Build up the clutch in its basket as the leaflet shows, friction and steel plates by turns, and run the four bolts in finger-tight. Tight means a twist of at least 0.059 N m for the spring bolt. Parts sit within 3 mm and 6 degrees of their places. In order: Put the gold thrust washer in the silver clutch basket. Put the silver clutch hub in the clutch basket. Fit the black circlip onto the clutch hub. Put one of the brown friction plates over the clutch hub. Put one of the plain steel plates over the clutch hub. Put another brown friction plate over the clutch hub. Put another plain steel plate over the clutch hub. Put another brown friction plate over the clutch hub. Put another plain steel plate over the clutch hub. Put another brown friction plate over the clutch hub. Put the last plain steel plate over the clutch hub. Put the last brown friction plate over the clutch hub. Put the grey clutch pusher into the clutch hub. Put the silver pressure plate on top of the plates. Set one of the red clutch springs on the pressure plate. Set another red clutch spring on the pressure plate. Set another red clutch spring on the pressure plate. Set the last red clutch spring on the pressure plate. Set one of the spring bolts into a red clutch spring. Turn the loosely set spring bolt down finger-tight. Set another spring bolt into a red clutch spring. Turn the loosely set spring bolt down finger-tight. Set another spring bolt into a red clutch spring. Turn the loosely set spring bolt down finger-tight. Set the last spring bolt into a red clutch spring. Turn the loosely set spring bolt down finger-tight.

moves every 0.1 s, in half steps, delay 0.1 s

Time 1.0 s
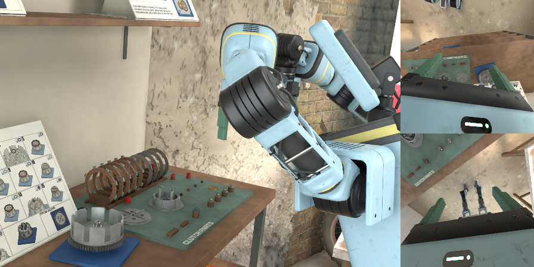C514 R560577618500600500571500570110e618556655 L523570540500600500429500429110e519538466

hold
B504499504
B514497514
B529495527
B542493539
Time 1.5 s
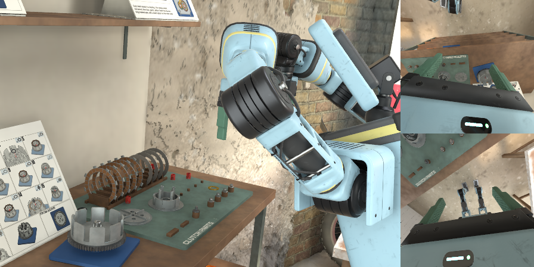C514 R556576619499600500569500572110e615556657 L522570539500600500431500428110e519538466

B552491549
B557491554
B559491556
B557491555
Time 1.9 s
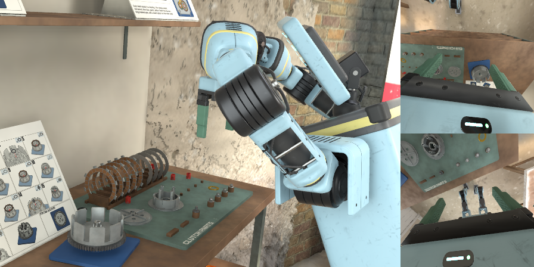C514 R530577626500600500558500582110e586556671 L508570543500600500443500418110e517538469

B551492549
B541493539
B529495528
B515498515
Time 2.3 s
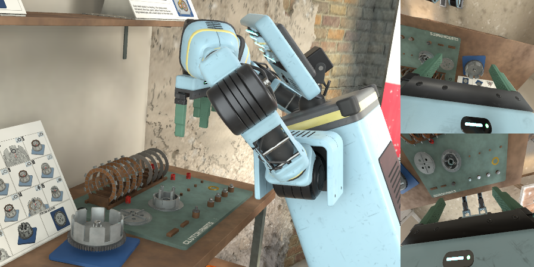C514 R505577629500600500546500589110e553556680 L495571543501600500454500411110e515538471

hold
hold
hold
hold
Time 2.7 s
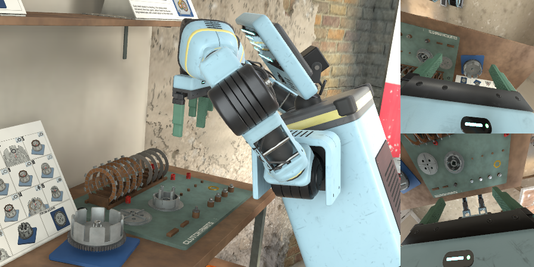C514 R504577627500600500544500590110e547556681 L495570541500600500456500410110e515538471

hold
hold
hold
hold
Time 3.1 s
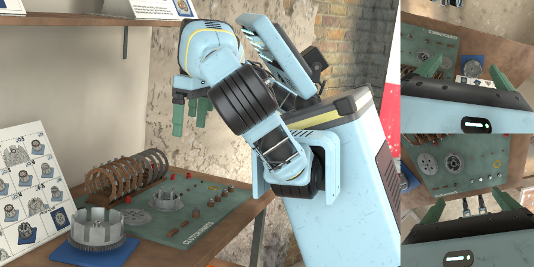C514 R504577628500600500545500590110e547556681 L494571542500600500456500410110e515538471

B500499494
B500497479
B500495462
B500495454
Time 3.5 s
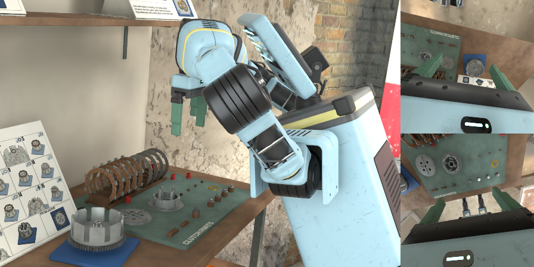C514 R506577632500600500548500588110e550556683 L493571546500600500452500412110e512538473

B500495459
B500497475
hold
hold
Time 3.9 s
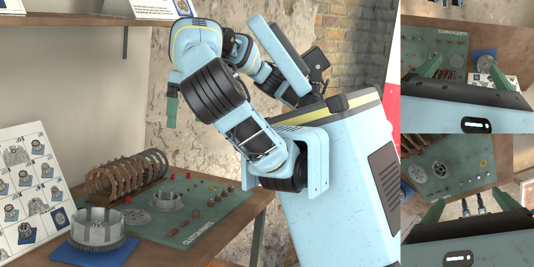C514 R514577643500600500557500582110e564556690 L492570559500600500443500418110e502537485

hold
hold
hold
hold
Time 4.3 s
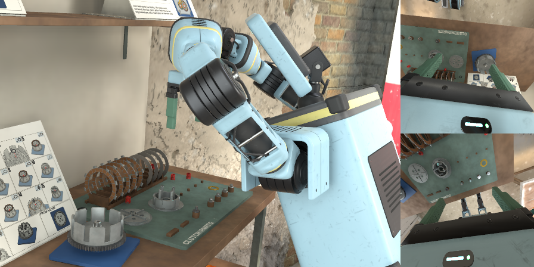C514 R513577642500600500556500583110e563556689 L492571558500600500444500417110e502538485

hold
R505504510e515492511
R512506525500502500500e530484521
R522510546e549482536
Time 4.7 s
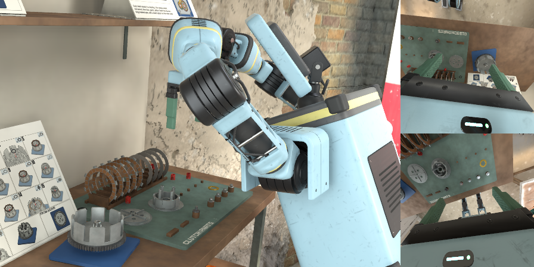C514 R514578644500600500557500582110e564556690 L492571558500600500444500417110e502538485

R532516563500504500500e566480546
R539518575500504500500e579476549
R541518577500504500500e580480545
R539520579500504500500e578488539
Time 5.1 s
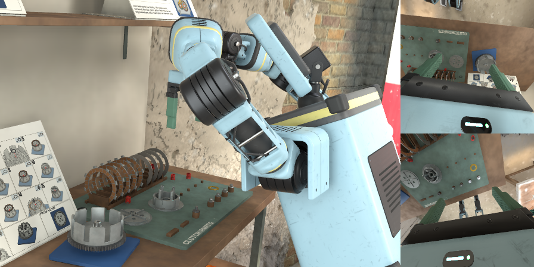C514 R521581658500600500559500581110e578551699 L492570559500600500444500417110e502538485

R537522579500504500500e570502538
R539518579500506500500
R539520581
R539522581500504498500
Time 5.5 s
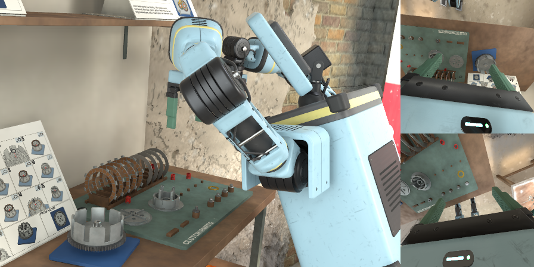C514 R529585675499600500562501579110e593551708 L492570558500600500444500417110e502537485

R539520579500504500500e558524525
R539520579500506500500
R539520581
R539520581502504500500
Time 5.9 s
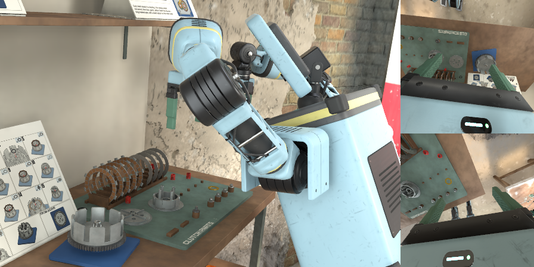C514 R538590692499600499564501577110e606558714 L492570558500600500444500417110e502538485

R539520581502506500500
R541520579500506500500e551520509
R541520579
R539520575500504500500
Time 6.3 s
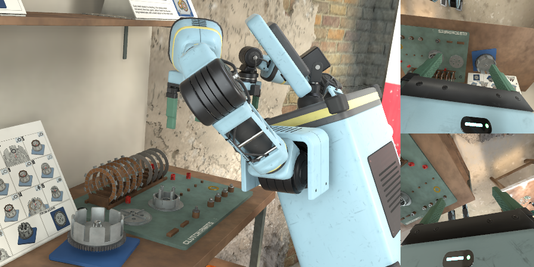C514 R547594710500600499567501574110e618564717 L492571559500600500444500417110e502538485

R534518569
R527514552502504498500
R517508533
R507504513
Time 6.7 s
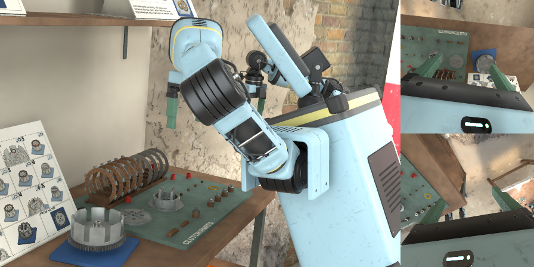C514 R553598723500600500569500573110e626568719 L492570559500600500444500417110e502538485

hold
hold
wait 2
L498500496500498500500
L493500493502496500500
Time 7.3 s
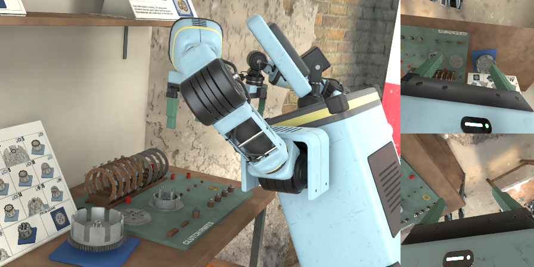C514 R554598724500600500569500572110e626569719 L492570558500600500444500417110e502538485

L489500487502494502500e507504487
L486500483502494502500
R500500502 L484500479504492502500e512508481
L482500476504490502500
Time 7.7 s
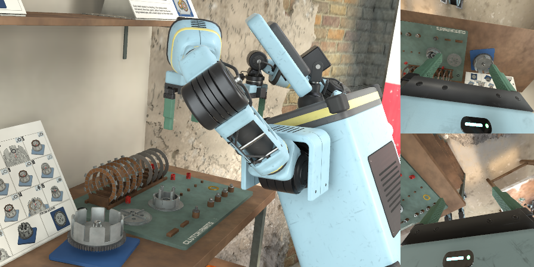C514 R554598724500600500569500572110e626568719 L490571555500600501447501415110e503539483

R500500500 L479500472504488502500e514514477
L477504470506488499500e516516474
L477504466506488499500e516520472
L475506464506486501500e513526471
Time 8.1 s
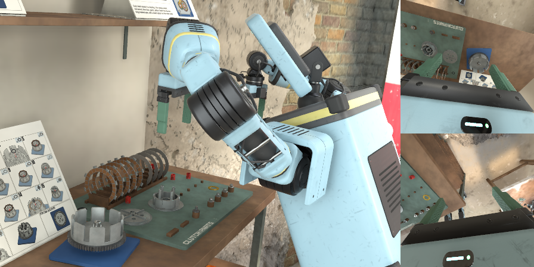C514 R554598724500600500569500572110e626569719 L485571549499600506455505411110e506542477

L474510462506486501500e513530471
L474514460508486499500e511534469
L472516460508486497500e509536471
L472520460508486497500e508540473
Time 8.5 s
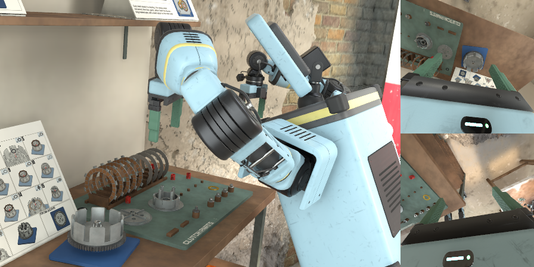C514 R554598724500600500569500572110e626568719 L479573541498599511465510407110e509549471

L475526464508488497500e506544475
L475528468510490495500e504544478
L475532470508492495500e498546482
L476534476508494495500e495548486
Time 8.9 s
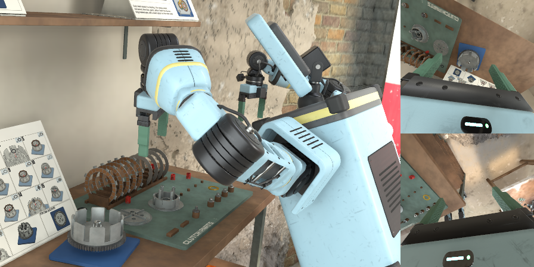C514 R554598724500600500569500572110e626568719 L474579533500598518473518405110e510559465

L476538482508494495500
L477538488505496493500
L477538494505498493500e484542499
L478540502504500496500e478544504
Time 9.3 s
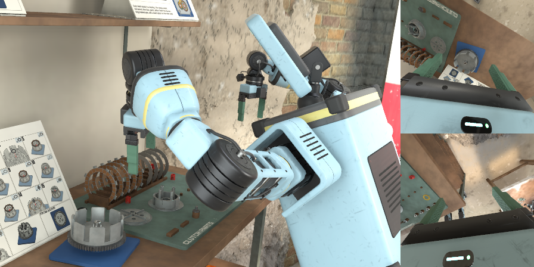C514 R554598724500600500569500572110e626569719 L468587530504597524478524405110e508570463

L479540508502502496500e475542508
L479540514502504496500e471538513
L480536520500506496500
L482530524498508498500
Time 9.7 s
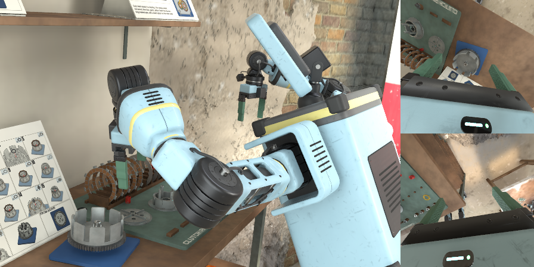C514 R554598724500600500569500572110e626568719 L464596532508596526477527407110e503579464

L484530526498508498500
L484526528496508500500e468520525
L483522530494508501500
L485518530492508503500
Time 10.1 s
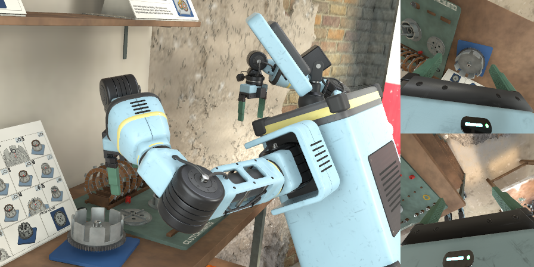C514 R554598724500600500569500572110e626568719 L460601538510597522471524407110e496584469

L487516529492510503500
L486510527492510505500e470504529
Re498504498 L486508525490508505500e487458513
L488504523491506507500
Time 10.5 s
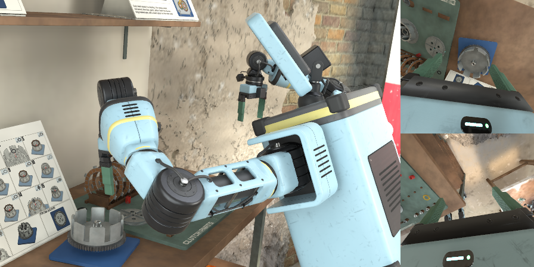C514 R554598724500600500569500572110e626568719 L457605544509598516464518408110e488589477

Re500498498 L488504523489506507500e486466517
L488504519488506505500
L489500515490506505500e484484520
L491500513492506505500
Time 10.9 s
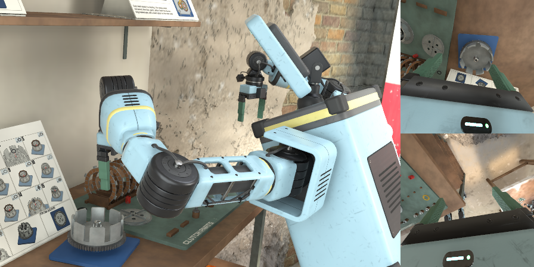C514 R554598724500600500569500572110e626568718 L454605548506600508460509409110e485582481

Re502496498 L493498511493504507500e491484513
L493500509492502505500
L495494507494502505500
L494496505496502504500e497488506
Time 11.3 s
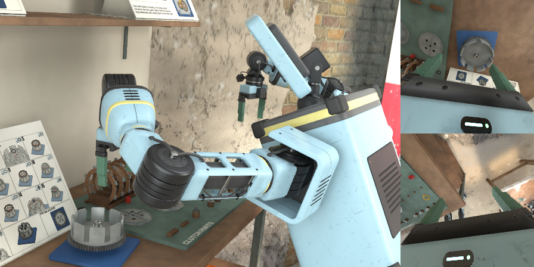C514 R554598724500600500569500572110e627568718 L453605550502600502457503410110e483579484

Re500506502 L496500502496502502500
L498500502
hold
R500496500500500502500 L500496502500500502500
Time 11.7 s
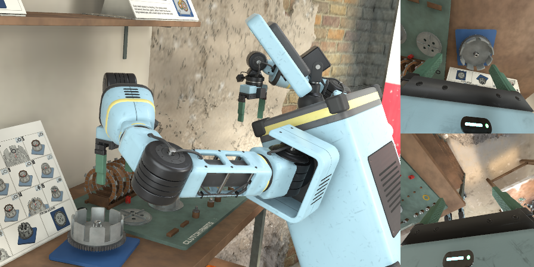C514 R554598724500600500569500572110e626568718 L452605551501600500456500410110e482578486

L500500500
hold
L500500500500500500496
L505502508
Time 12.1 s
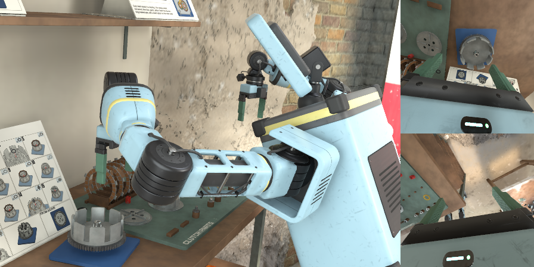C514 R554598724500600500569500572110e627568718 L452604551500600500456500410110e482578486

L512504517500500500495e497492508
L521506536
L531508555500500500495
L541510571
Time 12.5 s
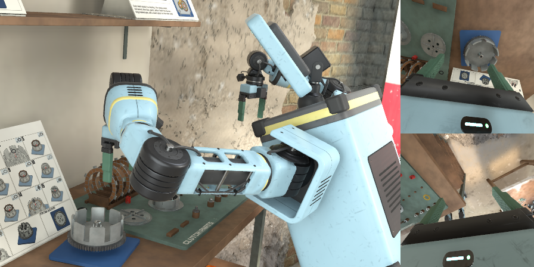C514 R554598724500600500569500572110e627568718 L456605557500600500456500410097e481577487

L545512578500500500496
L547514580e473486557
L548514582502500498496
L548514582
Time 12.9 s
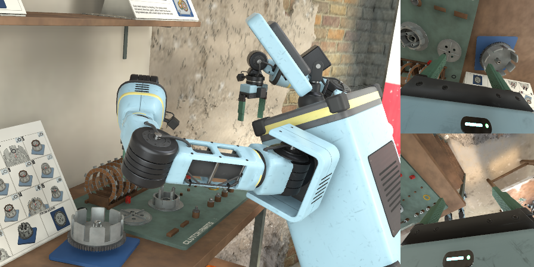C514 R554598724500600500569500572110e627568718 L465608573500600499456499410089e475575498

L548514582500500500495
Re500502500 L546510582e481486574
L545512580500500500496
L545512578
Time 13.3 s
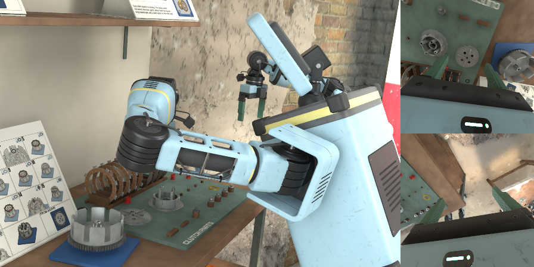C514 R554598724500600500569500572110e627568718 L475611591500600499456499410080e470573514

L547512580502500500496
L547512580e495490583
L548512582502500500495
L548512582
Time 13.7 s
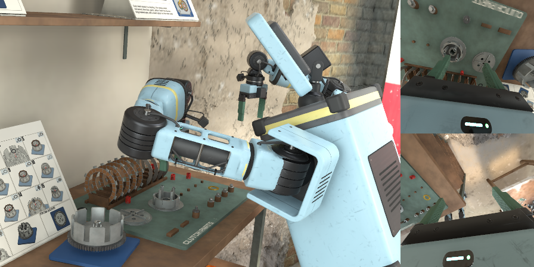C514 R554598724500600500569500572110e627568718 L486613609500600500456500410071e468571532

L548514582500502500496
L548514582e516494589
L548514582500500500496
L547512580
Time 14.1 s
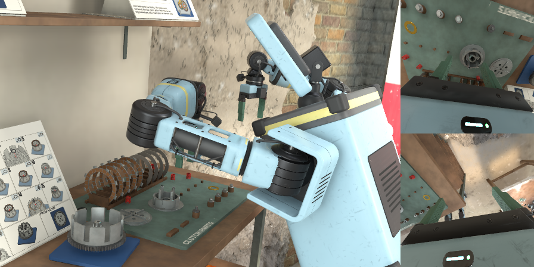C514 R554598724500600500569500572110e627568718 L496617627500600499455499411063e470570552

L547512580502500500497
L547514580
L545516578
L543522574
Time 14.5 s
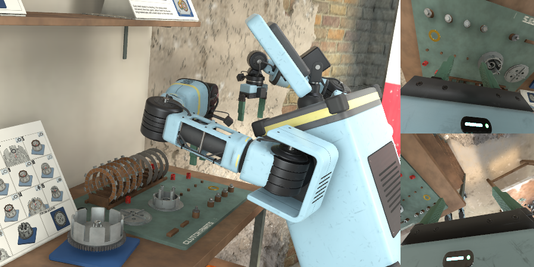C514 R554598724500600500569500572110e627568718 L505619642500600499456499410060e477571571

L540530567502500500497
L537540559
L533548551e537518551
L530550547
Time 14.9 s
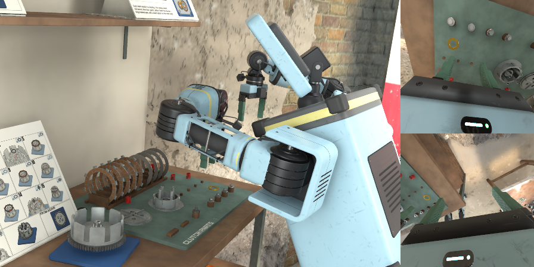C514 R554598724500600500569500572110e627568718 L515627658501600500456500410057e486574585

L528546544
L525540536
L516526525
L507514511
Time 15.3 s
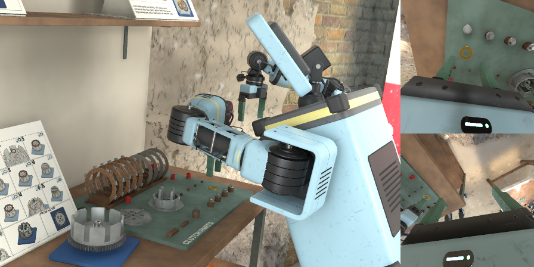C514 R554598724500600500569500572110e627568718 L521636667500600500456500410057e493579594

L502504504
hold
hold
L500506500500500500497
L500512500500500500494
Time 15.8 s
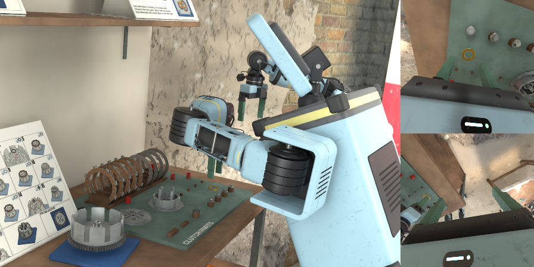C514 R554598724500600500569500572110e627568718 L521637668500600500456500410057e494580595

L500524500
L500532498
L500538498
L498536500
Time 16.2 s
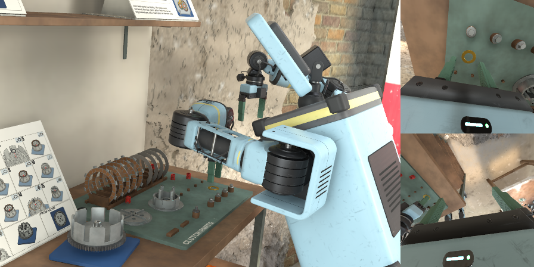C514 R554598724500600500569500572110e627568718 L521642668500600500456500410051e494583595

L500528500
L500516500
L500508500
hold
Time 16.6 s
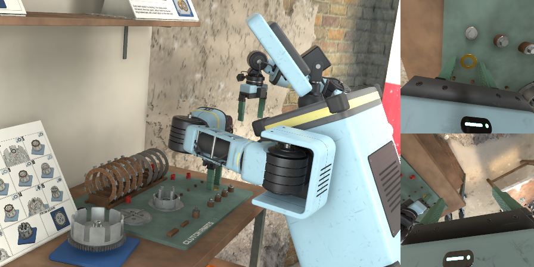C514 R554598724500600500569500572110e627568718 L521648667500600500456500410051e494586595

hold
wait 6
L500502498500500500496
L498504498
L498506498
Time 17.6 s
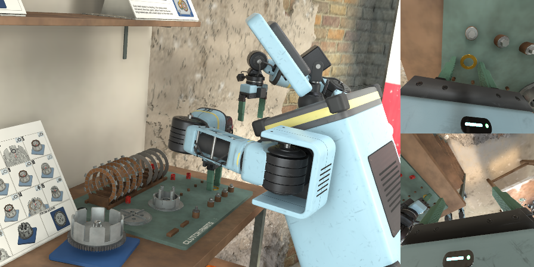C514 R554598724500600500569500572110e627568718 L521648667500600500456500410047e494586595

L498508496
L496510496
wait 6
L498508496
L500506496500500500497
L500504496
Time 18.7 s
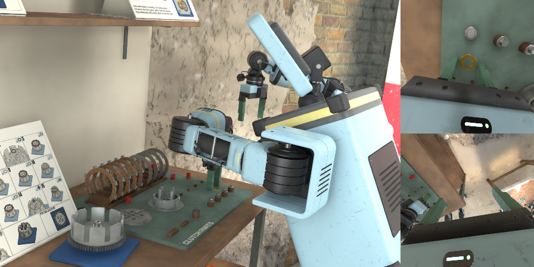C514 R554598724500600500569500572110e627568718 L521648667500600500456500410046e494586595

L502502496
hold
hold
hold
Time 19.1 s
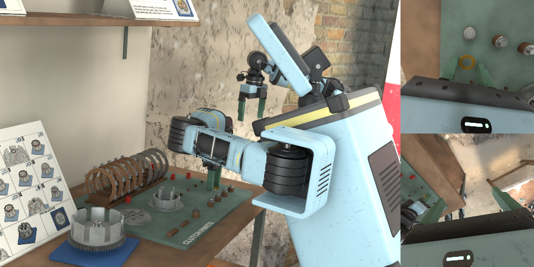C514 R554598724500600500569500572110e627568718 L521648667500600500456500410043e493586595

L502502500500500500460
L502502500500500500460
L500502500500500500460
L500502500
hold
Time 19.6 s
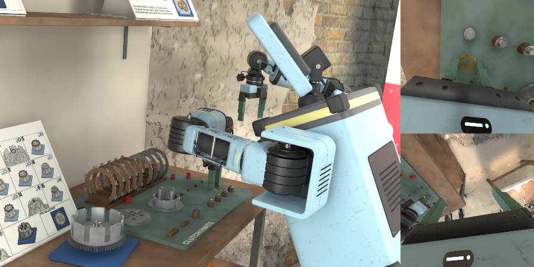C514 R554598724500600500569500572110e627568718 L521648667500600500456500410037e494586595

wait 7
L500496500
L498488500
L498474498
L495466494
L488458481
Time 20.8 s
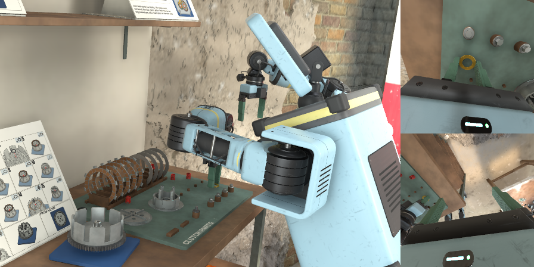C514 R554598724500600500569500572110e627568718 L521645666500600500455500410037e493585594

L477456468
L466452453
L459452441
L456452436
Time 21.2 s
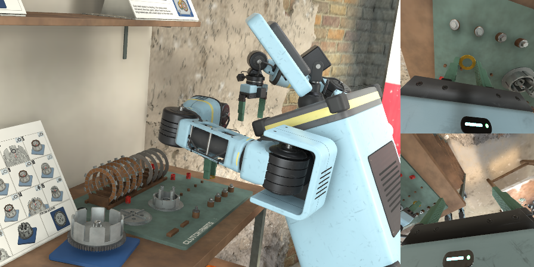C514 R554598724500600500569500572110e627568718 L515635658500600500455500410037e487579588

L456454434
L454458432
L454466430
L453478428e467484427
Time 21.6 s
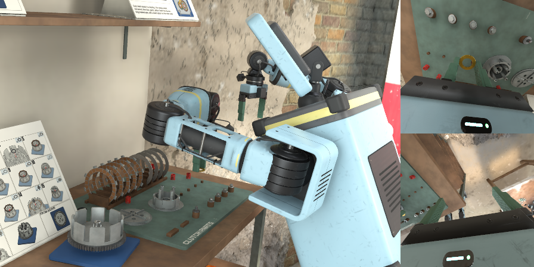C514 R554598724499600500569500572110e627568718 L505625644500600501456500410037e478574574

L453486426
L453494424
L451496422
L451498420
